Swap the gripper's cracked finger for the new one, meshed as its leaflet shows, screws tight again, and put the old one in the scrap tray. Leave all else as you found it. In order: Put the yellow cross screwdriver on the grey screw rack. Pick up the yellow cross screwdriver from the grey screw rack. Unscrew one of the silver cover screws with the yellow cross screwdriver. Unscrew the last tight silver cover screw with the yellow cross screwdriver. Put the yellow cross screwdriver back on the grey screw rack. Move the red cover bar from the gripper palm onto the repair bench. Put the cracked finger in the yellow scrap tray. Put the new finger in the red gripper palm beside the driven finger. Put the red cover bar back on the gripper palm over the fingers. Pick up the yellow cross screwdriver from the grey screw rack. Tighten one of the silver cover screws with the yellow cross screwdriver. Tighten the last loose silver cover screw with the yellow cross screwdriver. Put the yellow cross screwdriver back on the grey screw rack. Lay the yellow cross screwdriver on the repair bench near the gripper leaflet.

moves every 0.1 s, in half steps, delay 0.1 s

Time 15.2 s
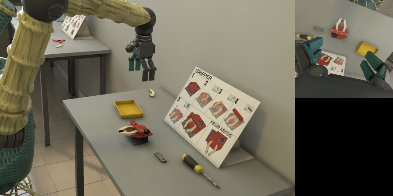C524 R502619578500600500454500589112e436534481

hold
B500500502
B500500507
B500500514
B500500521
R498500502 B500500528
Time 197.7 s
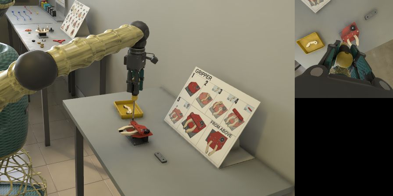C524 R497632576500600500456500410031e428583478

R496504501500608500500
R496504501498608500500e478464515
R498504502498608502500
R499504504498608502500e477458523
R497504504498608500500
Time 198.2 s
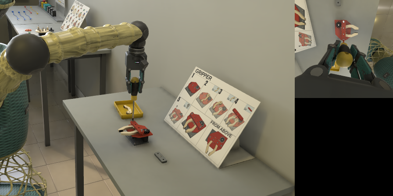C524 R496632577500600501400500491031e422572481

R498504502498608500500e474454530
R500504502500612502500
R501504504500612502500e475454538
R501504504498612500500
R503504504498612500500e470450548
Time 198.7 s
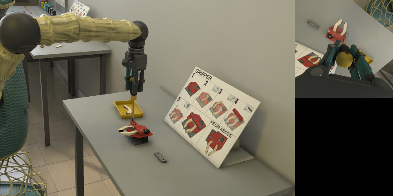C524 R496632577501600501442500582031e414560490

R503504504500612502500
R502504502500612500500e467450557
R502504502498614500500
R502504502498614500500e465450571
R502504500498612500500
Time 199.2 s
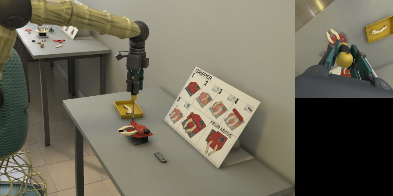C524 R497632578500600501544499590031e405546504

R500504500498612500500e464454581
R500504500498606500500
R500504500496590501500e472468578
R500504498496566503500
R500504498498534502500
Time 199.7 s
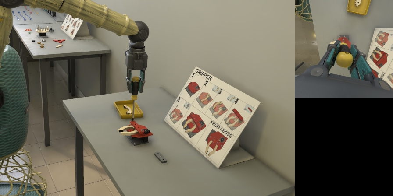C524 R497632578501600501599499516031e396535524

hold
R498504500498500500500
hold
hold
R502496502
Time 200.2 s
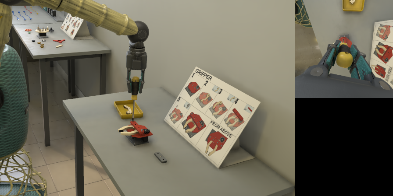C524 R497632577501600501600499507031e394534528

R503488504498494502500
R501488504498470500500
R497492504500442500500e514516454
R496498503500414500500e527528428
R498500500500396500500
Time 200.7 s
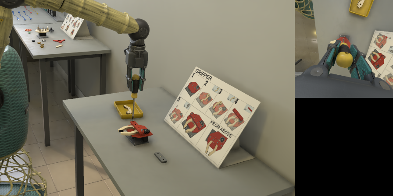C524 R497630578500600500593500537031e396535524

R498500500500390500500e536544419
R496498501500388502500
R496498499500388502500e537550427
R498500498502388500500
R498500498502388500500e536552439
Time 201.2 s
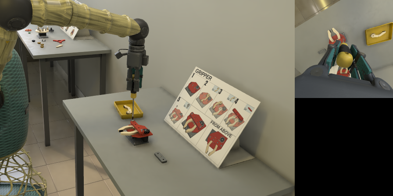C524 R496630578500600500514500599031e406547503

R498500498500388500500
R500500498500388500500e534552453
R498500498500388500500
R499500496500388500500e533552461
R500500498500388500500
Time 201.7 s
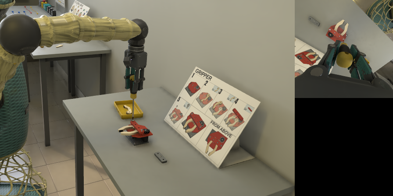C524 R496630577501600500420500559031e415561488

R502500498500390500500e531548474
R502500500498392500500
R502500500500394500500e528544480
R502500500500392500500
R502500500500392500500e526542484
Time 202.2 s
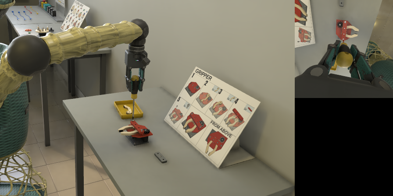C524 R496630576500600500408500461031e423573481

R502500502500394500500
R504500501500394500500e525538491
R502500502500392500500
R503500504500404500500
R501500504500420500500e518526498
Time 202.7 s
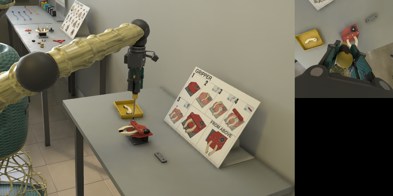C524 R497630576500600500484500401031e429584478

R501504504500448500500
R500514500500478500500
R498514498500512500500
R498506500500546500500
R498504500500574500500e491480505
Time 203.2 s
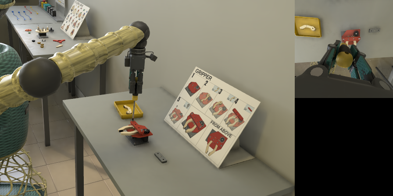C524 R497632576500600501506501400031e431588477

R498504500498594502500
R498504500500604502500e483470510
R496504501500608500500
R496504501498608500500e479464513
R498504502498608500500
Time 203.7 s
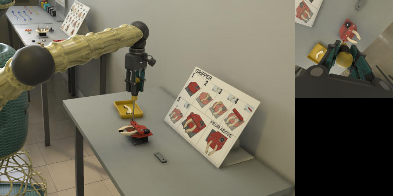C524 R496632576500600501424501435031e426580478

R498504502500608502500e478460519
R499504504500608500500
R499504504498608500500e477458523
R499504504498610500500
R501504504500612500500e474454532
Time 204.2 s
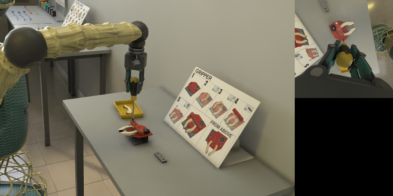C524 R496632577500600500405500531031e420569484

R501504504500612500500
R503504504500612500500e471452542
R503504504498612502500
R500504502498614500500e468450551
R500504502498614500500
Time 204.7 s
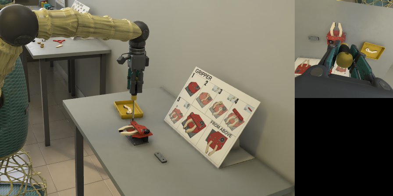C524 R497632578500600500481500598031e412555494

R500504500500612500500e465450559
R502504500498612500500
R502504500498612500500e466452575
R502504500498612500500
R502504498498608500500e467458583
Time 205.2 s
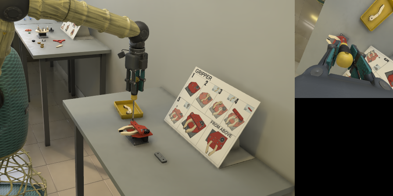C524 R497632578500600501577499563031e402542510

R500504498496590501500
R500504500496566501500
R500502500498534500500
Re501498506
hold
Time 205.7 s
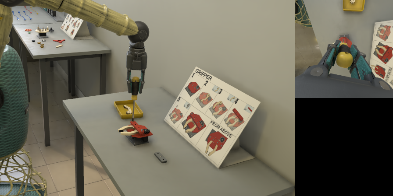C524 R497632577500600500600499507031e395534526

hold
R498494502
R499486504498494500500
R499488504498472500500
R498494502500442500500e518518453
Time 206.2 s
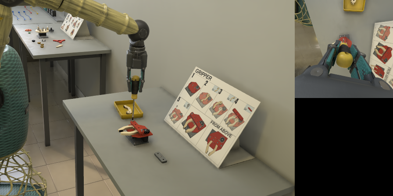C524 R497631577500600500600500509031e395534526

R498500500500414502500
R498500500500396502500e536542421
R498498502500390500500
R498498500502390500500e536548423
R496500501500388502500
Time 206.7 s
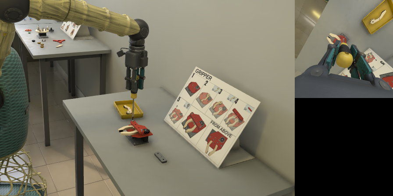C524 R496630578500600499554500584031e402543509

R498500498500388500500e538552436
R498500500500388500500
R498500498500388500500e535554447
R498500498500388502500
R499500496500388502500e533552459
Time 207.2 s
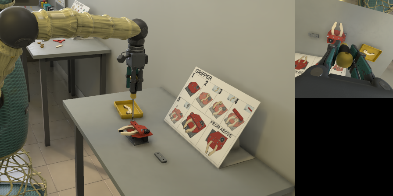C524 R496630577501600500452500588031e412556492

R500500498500386500500
R502500498500388500500e530550468
R502500500500390500500
R502502500500392500500e527544476
R500500500500392500500
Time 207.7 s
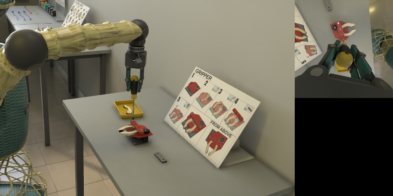C524 R496630576500600500400500501031e420570483

R502500500500392502500e526542482
R502500500500394502500
R504500501500394500500e524540487
R502498502500394500500
R502500502500394500500e521536491
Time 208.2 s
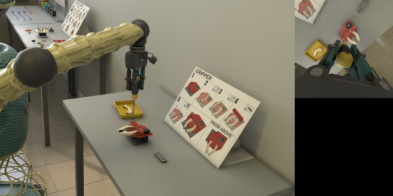C524 R497630576500600500447500415031e427581478

R503500504500402500500
R500500502500420500500
R498504502500448500500e511520494
R498514500500478500500
R500516500500512500500
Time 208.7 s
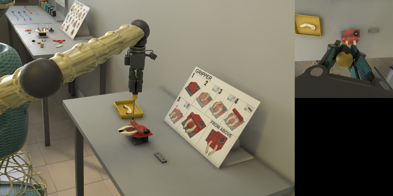C524 R497631576500600500515500401031e432588477

R500508500500544500500
R498504500500572500500e488480504
R498504500500592500500
R498504500500602500500e483470510
R496504503498608500500
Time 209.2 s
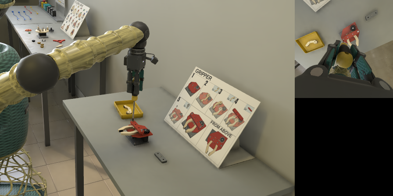C524 R497632576500600501459501409031e429585477

R497504504498608500500e480462515
R496504503500610500500
R498504502500610500500e478462515
R498504502500610500500
R501504504500610502500e477458525
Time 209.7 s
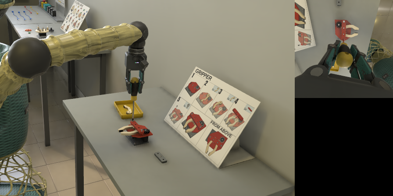C524 R496632577500600501401500488031e424575480

R501504504498610500500
R501506504498608500500e476456529
R500506502498608500500
R502504502500608500500e474454534
R502504502500610500500
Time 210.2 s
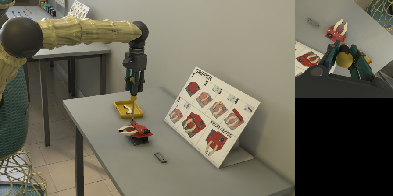C524 R496632577500600501439500579031e416562488

R502504502498610500500e470452544
R500504502498610500500
R500504500498600500500
R500504500498584500500e476462546
R502504500498562500500
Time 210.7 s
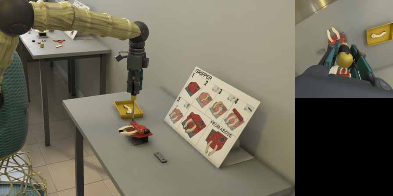C524 R496632578501600501530499595031e408550499

R502504500498538500500
R500504500498520500500
hold
hold
R500504500500490502500
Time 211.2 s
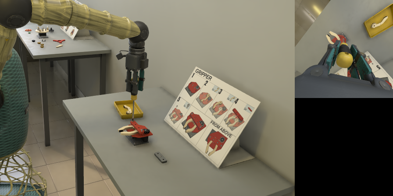C524 R497632578501600500552500586031e405546504

R502500502500480502500
R500492502500484500500
R500482502500490500500
R500474500500488500500
R502476498500476500500e504510481
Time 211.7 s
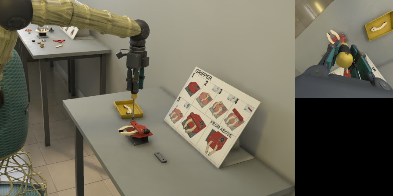C524 R497630578500600500541500591031e406547503

R503486492500448500500e515526464
R504494487500420500500e524538452
R506498485500408500500e528546450
R506500483500406500500e528548450
R506500483500404500500e526548454
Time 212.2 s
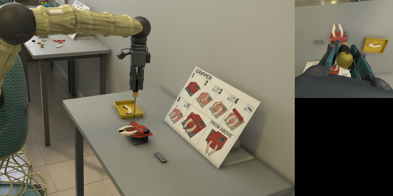C524 R498627575500600500488500599031e410554494

R506498483500404500500e525546458
R506498483500404500500e525544462
R508498483500402500500e524544465
R508500483500404500500e522544471
R508500485500404500500e521542473
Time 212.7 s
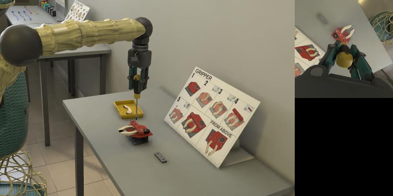C524 R500627570500600500409500542031e417567482

R508498485500404500500e521540475
R508498485500402500500e519538477
R508500483500402500500e517538480
R510500485500404500500e516538482
R510498485500404500500e516536484
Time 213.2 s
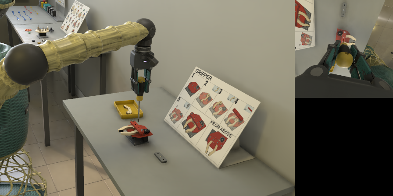C524 R502627565500600500412500453031e422578476

R508498485500404500500e516534484
R508498485500404500500e514532486
R508500485500402500500e513530488
R510500487500402500500e513530488
R510498487500404500500e513530490
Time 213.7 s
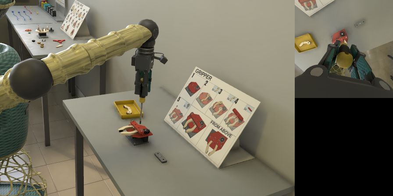C524 R505626561500600500475500403031e426587471

R510498487500406498500e513528492
R509500489500414500500e511524492
R505508493500440500500e507518493
R502516498500468500500e503516494
R500512498
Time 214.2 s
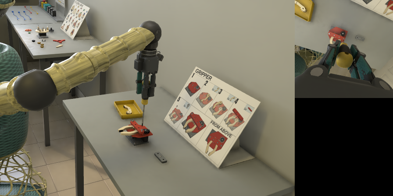C524 R507628557500600500553500415031e429594469

R500502500500496500500
hold
hold
hold
hold
hold
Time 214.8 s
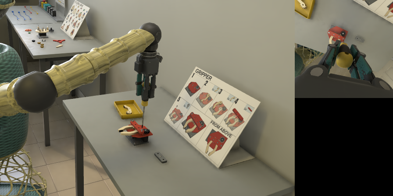C524 R507629557500600500556500417031e430595469

R500512500
R500522500498506500500
R500518500500530500500
R498506500500558498500e494490499
R498504500500582498500
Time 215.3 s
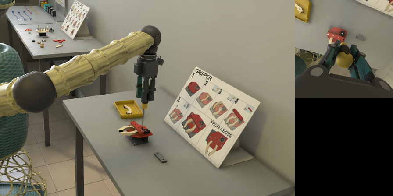C524 R507631557500600500543500410031e429595468

R498504500500598500500e488478504
R498504500500604500500
R498504502498606500500e487474508
R498504502500606500500
R498504502500606500500e485474506
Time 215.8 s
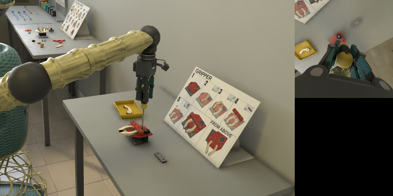C524 R507631557500600500462500408031e426589469

R496504501500606500500
R498504502500606500500e485470510
R499504504500606500500
R501504504498606500500e486468516
R501504504500606500500
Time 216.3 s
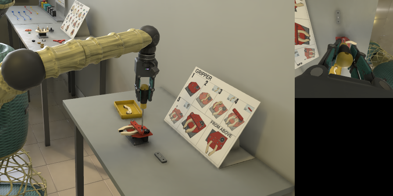C524 R506631557500600500400500492031e422581472

R500504502500606500500e484466518
R500506502500606500500
R502504502500606500500e483462522
R503504504498608500500
R503504504498610500500e482458531
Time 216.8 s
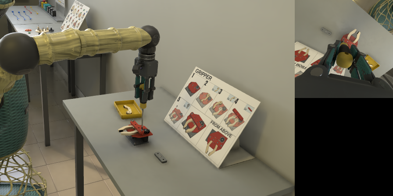C524 R506631558500600501440500580031e417571477

R500504502498612500500
R502504500500612500500e478458535
R502506500500614500500
R502506502498616500500e478452547
R500504502498616500500
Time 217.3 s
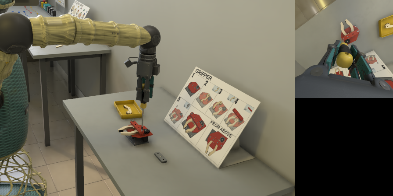C524 R507631558500600501541499591031e411559487

R502504500498616500500e475450556
R502504498498614500500
R500504498498602500500e476456562
R500504500498586500500
R500504500498556500500
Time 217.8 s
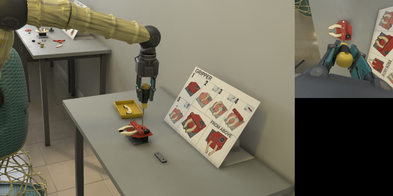C524 R507631558500600500598500520031e404547501

R500504500498522500500
R500504500498504500500
hold
hold
R498498500e502502498
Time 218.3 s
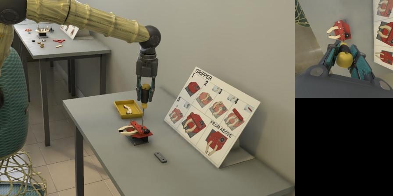C524 R508631558500600500600500494031e403543507

R498492502
R498488502500482500500
R499488504500454500500
R498496502500426500500e518530453
R498500500500402500500
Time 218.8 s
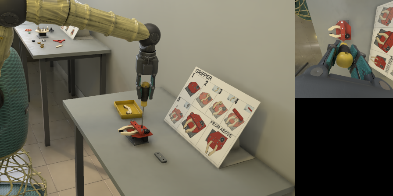C524 R507629558500600500598500518031e403545504

R498500500500390500500e526548438
R496498503500388500500
R496500503500388502500e527550446
R498500500500388500500
R500502498500388500500e524550454
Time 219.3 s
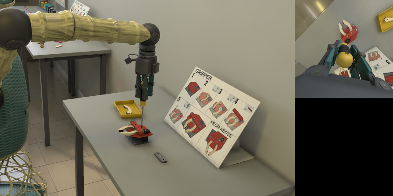C524 R506629559500600500534500594031e410557488

R496500499500388500500
R498500498500390500500e524546465
R498498498500392500500
R500500498498392500500e523542473
R500500500498392500500
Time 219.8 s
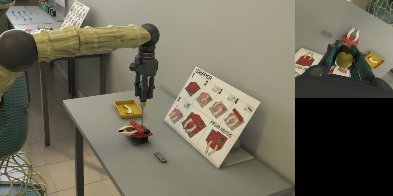C524 R506629558501600500444500583031e416569478

R502500498500394502500e519540479
R500500498500394502500
R500500498500392500500e518538482
R502500500500392500500
R502500500500394500500e519534487
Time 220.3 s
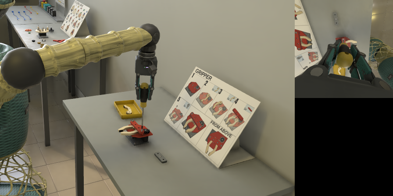C524 R506630557500600500400500495031e421580472

R502500502500396500500
R502500502500396500500
R502498502500398500500e517530494
R502498502500400500500
R502500502500410500500
